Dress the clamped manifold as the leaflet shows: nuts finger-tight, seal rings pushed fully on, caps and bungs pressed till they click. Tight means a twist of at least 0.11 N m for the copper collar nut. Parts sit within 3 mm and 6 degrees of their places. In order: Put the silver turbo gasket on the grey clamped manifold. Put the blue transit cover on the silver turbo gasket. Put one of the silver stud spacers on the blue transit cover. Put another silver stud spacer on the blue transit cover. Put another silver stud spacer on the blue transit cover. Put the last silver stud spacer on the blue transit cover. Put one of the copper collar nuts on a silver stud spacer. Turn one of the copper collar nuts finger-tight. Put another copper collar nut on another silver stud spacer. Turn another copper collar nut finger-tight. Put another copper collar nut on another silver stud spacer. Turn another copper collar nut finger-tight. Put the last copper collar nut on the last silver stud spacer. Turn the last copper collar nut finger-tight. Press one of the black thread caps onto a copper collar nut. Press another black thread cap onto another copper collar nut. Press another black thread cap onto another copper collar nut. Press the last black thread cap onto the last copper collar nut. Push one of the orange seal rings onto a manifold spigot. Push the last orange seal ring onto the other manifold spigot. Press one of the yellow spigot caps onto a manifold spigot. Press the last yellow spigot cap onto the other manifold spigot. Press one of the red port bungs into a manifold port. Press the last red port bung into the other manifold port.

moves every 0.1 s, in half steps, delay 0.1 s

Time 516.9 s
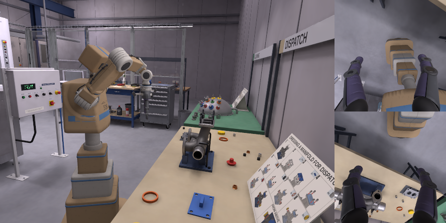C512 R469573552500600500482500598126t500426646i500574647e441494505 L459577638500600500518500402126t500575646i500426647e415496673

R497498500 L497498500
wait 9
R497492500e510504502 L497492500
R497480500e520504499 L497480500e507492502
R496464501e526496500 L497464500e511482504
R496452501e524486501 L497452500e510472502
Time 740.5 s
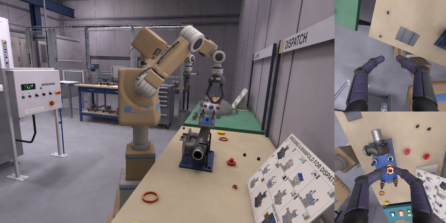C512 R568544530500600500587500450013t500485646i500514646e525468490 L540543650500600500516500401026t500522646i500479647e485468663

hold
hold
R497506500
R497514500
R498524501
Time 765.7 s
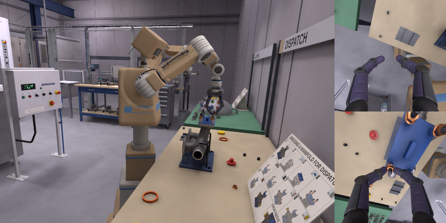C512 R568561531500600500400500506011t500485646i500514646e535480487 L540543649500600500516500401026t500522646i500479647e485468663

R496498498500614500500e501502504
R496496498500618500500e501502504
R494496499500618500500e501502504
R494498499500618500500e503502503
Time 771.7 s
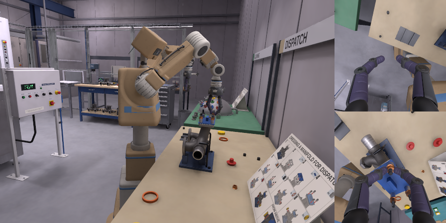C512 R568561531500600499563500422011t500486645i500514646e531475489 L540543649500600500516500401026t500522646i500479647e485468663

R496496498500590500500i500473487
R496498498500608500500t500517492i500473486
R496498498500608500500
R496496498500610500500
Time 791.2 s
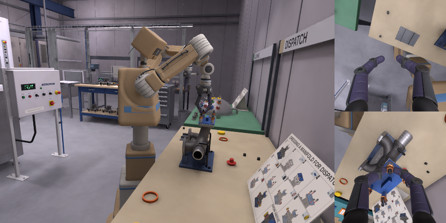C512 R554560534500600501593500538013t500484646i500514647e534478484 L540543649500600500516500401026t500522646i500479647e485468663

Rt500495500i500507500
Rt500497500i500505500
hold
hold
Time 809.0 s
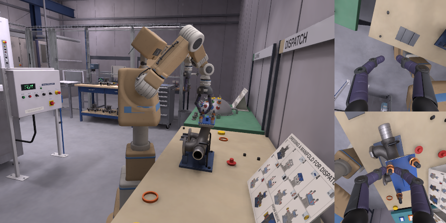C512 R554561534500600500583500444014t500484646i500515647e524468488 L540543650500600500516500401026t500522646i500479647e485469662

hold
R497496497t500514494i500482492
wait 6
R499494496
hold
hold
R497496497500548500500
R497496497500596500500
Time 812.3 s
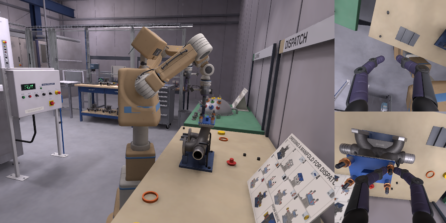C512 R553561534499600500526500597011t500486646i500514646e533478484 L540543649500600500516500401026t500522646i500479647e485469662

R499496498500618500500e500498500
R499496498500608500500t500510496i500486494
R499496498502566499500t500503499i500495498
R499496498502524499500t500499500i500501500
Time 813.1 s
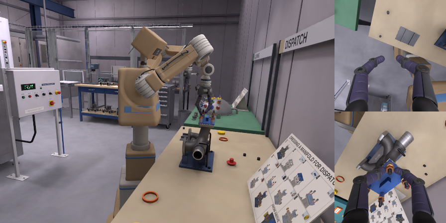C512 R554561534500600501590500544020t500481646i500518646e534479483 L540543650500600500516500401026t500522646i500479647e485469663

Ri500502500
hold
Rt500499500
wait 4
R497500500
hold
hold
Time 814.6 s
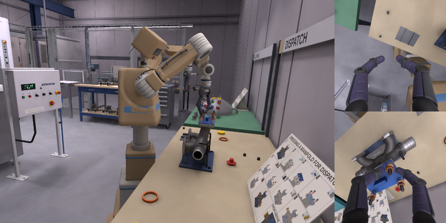C512 R554561534500600500569500572024t500479646i500520646e533477484 L540543649500600500516500401026t500522646i500479647e485469663

R497498500500384500500e486484511
R496498498500384500500
R497498497500384500500
R499498498502382499500e485486510
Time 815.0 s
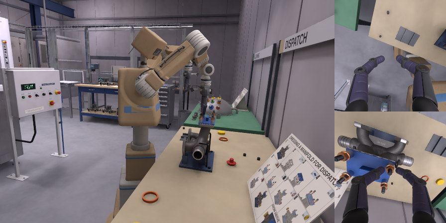C512 R553561534499600500490500599024t500479646i500520646e530474486 L540543650500600500516500401026t500522646i500479647e485469663

R497498497500384500500
R496496498500386500500
R496496498500384500500
R497498497500382500500e486486511
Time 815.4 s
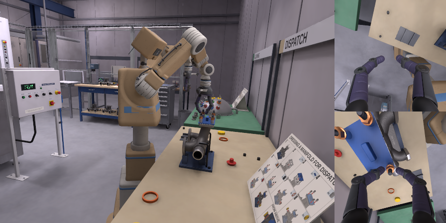C512 R553561534500600499417500556024t500479646i500520646e527471487 L540543650500600500516500401026t500522646i500479647e485469662

R497498497500382500500e494494505
R497498497500384500500
R497498497500384500500e503502500
R499498498502386499500
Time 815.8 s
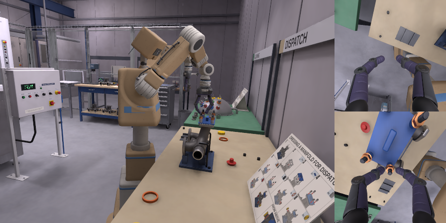C512 R553561534500600499404500471024t500479646i500520646e525469489 L540543650500600500516500401026t500522646i500479647e485469662

R499498498501382502500e504502499
R497498497500384500500
R497498497500382500500e504504499
R497498497500384500500
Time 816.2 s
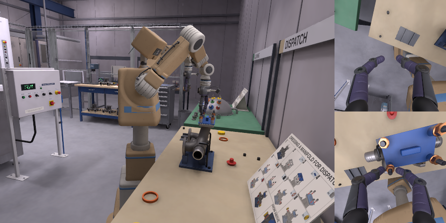C512 R553561534500600500460500408024t500479646i500520646e524468489 L540543649500600500516500401026t500522646i500479647e485469663

R499498498500384500500e504504499
R499498498502386499500
R499498498500384500500e504504499
R497496497500392500500t500504500i500496500
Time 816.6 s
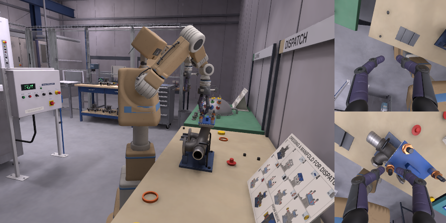C512 R554561534501600500545500410024t500479646i500520646e525469488 L540543650500600500516500401026t500522646i500479647e485469663

R497498497501432502500
Rt500504500i500496500
Rt500504500i500496500
Rt500504500i500496500
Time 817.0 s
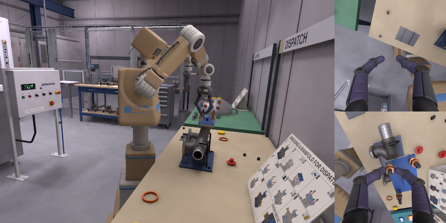C512 R554561534500600500583500444017t500483646i500517646e524468488 L540543650500600500516500401026t500522646i500479647e485469662

Rt500499500i500496500
Rt500502499i500497499
Rt500507497i500490496
Rt500513495i500484493
Rt500514495i500482492
hold
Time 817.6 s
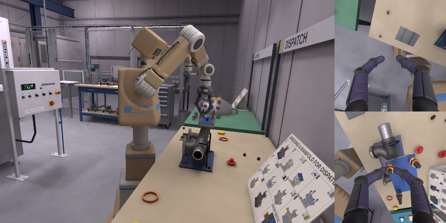C512 R554561534500600500583500444012t500485646i500514646e525469488 L540543650500600500516500401026t500522646i500479647e485469662

R499496498t500513495
Ri500482492
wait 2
R499498498499546498500
R499498498499592498500
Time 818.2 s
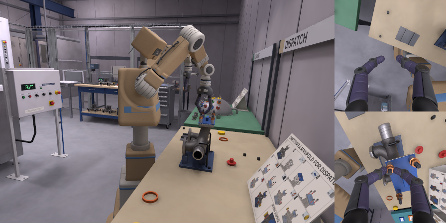C512 R554561534500600500580500440012t500485646i500514646e525469488 L540543650500600500516500401026t500522646i500479647e485469662

R497496497500606500500
R497496497502610499500
R497498497500610500500
R497498497500608500500e511512501
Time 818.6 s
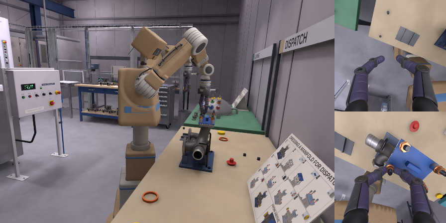C512 R553561534500600500514500401012t500485646i500514646e528471486 L540543650500600500516500401026t500522646i500479647e485469662

R499498498500612500500
R497498497499612498500
R497498497500612500500
R497498497500610500500
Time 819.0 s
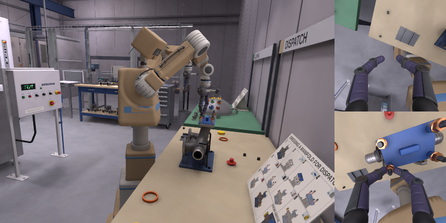C512 R553561534501600500436500423011t500485646i500514646e530474485 L540543650500600500516500401026t500522646i500479647e485469662

R497498497500610500500e510512502
R497496497500608500500
R496496498500608500500
R499498498500610500500e504504505
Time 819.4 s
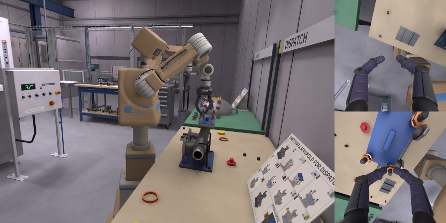C512 R553561534500600500400500494011t500485646i500514646e533477484 L540543650500600500516500401026t500522646i500479647e485469662

R499498498500610500500
R496496498500610500500e501500504
R496498498501612502500e498498504
R497498500500610500500
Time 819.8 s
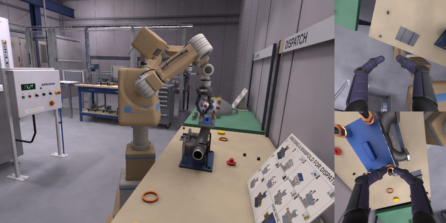C512 R554561534500600500429500570011t500486646i500514646e533478484 L540543649500600500516500401026t500522646i500479647e485469662

R497496500500608500500e503502503
R497498500500602500500t500509496i500486494e501500502
R496498498500566500500t500503499i500495499
R499496498500524500500t500499500i500501500
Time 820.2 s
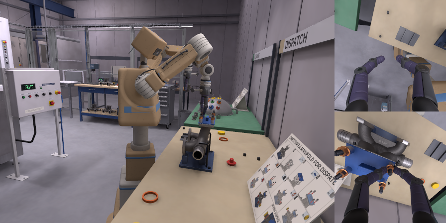C512 R553561534500600500496500600012t500485646i500514646e533478485 L540543649500600500516500401026t500522646i500479647e485469662

R499498498t500497500i500503500
Rt500496500i500505500
R496498498
Rt500497500i500503500
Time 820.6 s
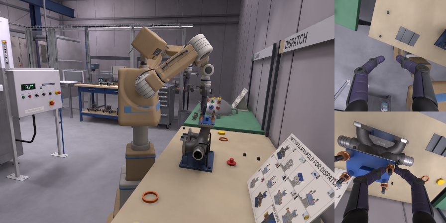C512 R554561534500600500501500600019t500482646i500518647e534478485 L540543650500600500516500401026t500522646i500479647e485469663

hold
Ri500501500
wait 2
R497498497500454500500
R497498497500406500500
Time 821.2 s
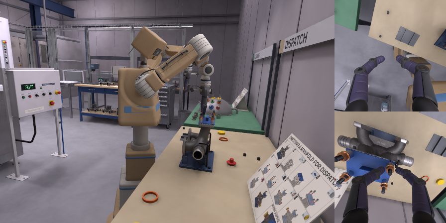C512 R553561534500600500496500600024t500479646i500520647e534478484 L540543650500600500516500401026t500522646i500479647e485469663

R497498497500390500500e488484507
R497496500500388500500
R497496500500388500500
R497498497501388502500e487486506
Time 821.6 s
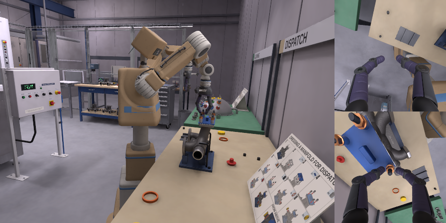C512 R553561535500600499424500565024t500479646i500520647e531475486 L540543649500600500516500401026t500522646i500479647e485468663

R497498497501390502500
R497498497502388499500
R497498497502388499500
R497498497500394500500t500505500i500495500
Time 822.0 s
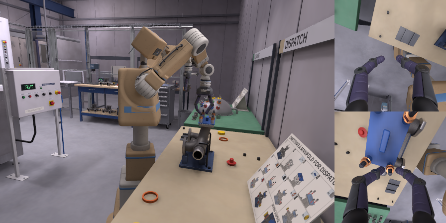C512 R553561534500600500401500488024t500479646i500520647e528472487 L540543650500600500516500401026t500522646i500479647e485469663

R497498497500434500500e489490509
R499496498502478499500t500505500i500495500
Rt500505500i500495500
Rt500500499i500495500
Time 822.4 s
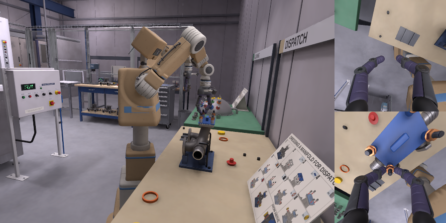C512 R553561534500600500413500450015t500484646i500516647e526470488 L540543650500600500516500401026t500522646i500479647e485469662

Rt500504498i500495498
Rt500508496i500488494
Rt500514495i500482491
Ri500482492
Rt500513495i500482492
hold
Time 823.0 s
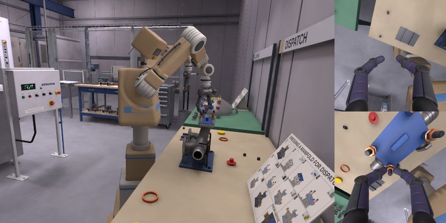C512 R553561534500600500413500450012t500485646i500514646e526470487 L540543650500600500516500401026t500522646i500479647e485469662

hold
R496498498500514500500
R496498498500528500500t500516492i500476488
R497498500500534500500t500517492i500475487
R499498498500536500500t500518492
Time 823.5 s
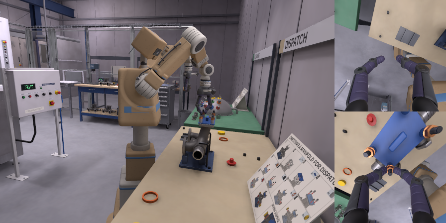C512 R553561534500600500409500459011t500486646i500514646e527470487 L540543650500600500516500401026t500522646i500479647e485469662

R496496498500534500500i500474487
R496496498500534500500
R496498498500534500500
R497498500500536500500
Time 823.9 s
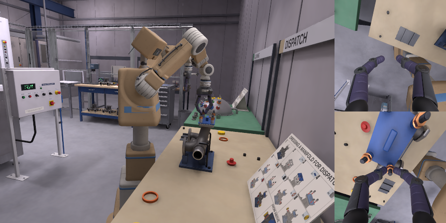C512 R553561534500600500401500484011t500486646i500513646e528472487 L540543649500600500516500401026t500522646i500479647e485469662

R497496500500534500500
R497496500500534500500
R499498498500534500500
R497498500500534500500
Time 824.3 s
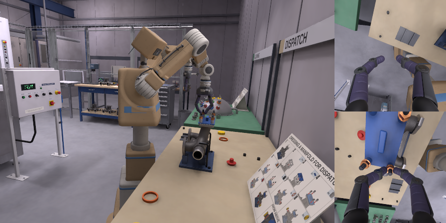C512 R553561534500600500401500511011t500486646i500513646e529473486 L540543649500600500516500401026t500522646i500479647e485469663

R497496500500534500500
R497498497500534500500e503502503
R497498500500534500500
R497496500500534500500
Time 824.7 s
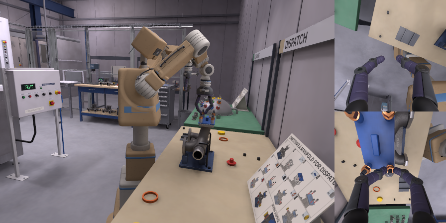C512 R553562534500600500406500535011t500486646i500514646e530474486 L540543649500600500516500401026t500522646i500479647e485469662

R499498498500498500500
hold
hold
hold
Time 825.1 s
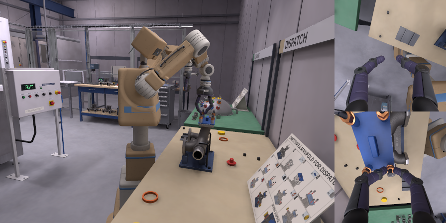C512 R553562534500600499409500540011t500486646i500513646e530474486 L540543649500600500516500401026t500522646i500479647e485469663

hold
R496498498500514500500
R496498498500528500500i500473486
R497498500500534500500t500519491
R496498498500532500500
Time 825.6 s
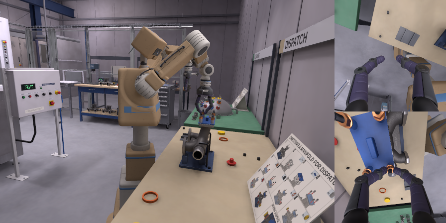C512 R553562534500600499413500549011t500486646i500514646e530474486 L540543649500600500516500401026t500522646i500479647e485469662

R496498498500520500500
hold
hold
hold
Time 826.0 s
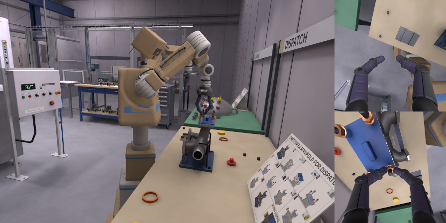C512 R553561534499600499421500561011t500485646i500514646e531475486 L540543649500600500516500401026t500522646i500479647e485469663

R497496500t500514494i500479491
Rt500505498i500493497
Rt500499500i500501500
Rt500497500i500503500
Rt500496500i500505500
R497498497t500495500i500506500
hold
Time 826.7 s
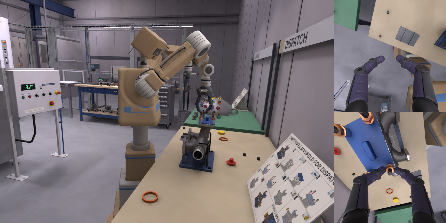C512 R553561535499600499421500562018t500482646i500517646e531475486 L540543650500600500516500401026t500522646i500479647e485469663

Rt500498500
Ri500501500
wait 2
R497494497 L497502500t500501500i500499500
R496488498 L497510500
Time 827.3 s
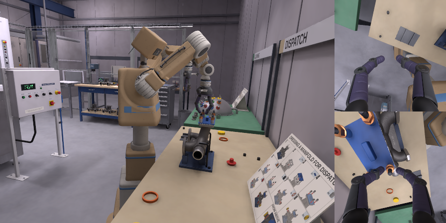C512 R553561534499600499421500562026t500478646i500521647e531475486 L540543650500600500516500401026t500522646i500479647e485469663

R497476500 L497524503
R499460498 L497538505
R499436493500498500500 L496554508
R502420483500494500500e459462500 L496568508
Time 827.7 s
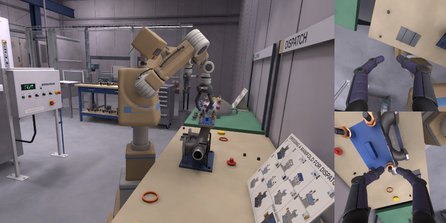C512 R553556534500600499421500562026t500478646i500521647e529473486 L540549651500600500516500401028t500523646i500478647e486471665

R507420458500488500500 L496582511
R516432428500482500500 L496592514e526560538
R524458406500480500500 L499596514e529572541
R526484396500478500500 L498596517e525570537
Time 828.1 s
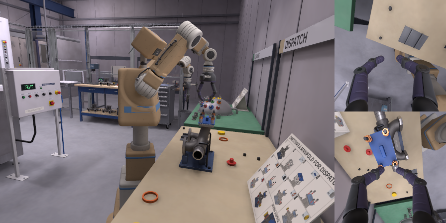C512 R556541526500600500417500555026t500478646i500521647e520465481 L539566654499600500516500401028t500523646i500478647e490481673

R527502390500478500500 L498596520e521570532
R525512394499480498500 L496594521e518574529
R519516410499484498500 L496592521e514578527
R516514425499488498500e508518465 L496592527e512572521
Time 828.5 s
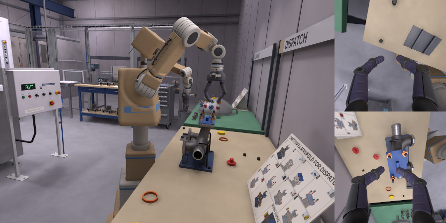C512 R562540504500600501409499541026t500478646i500521647e516465468 L539588658499600500516500401028t500523646i500478647e495496680

R512510449e512518477 L496584529e507566518
R504508471497498500500 L497570528e501556514
R500502484 L496554529e499546511
L497538528e495536512
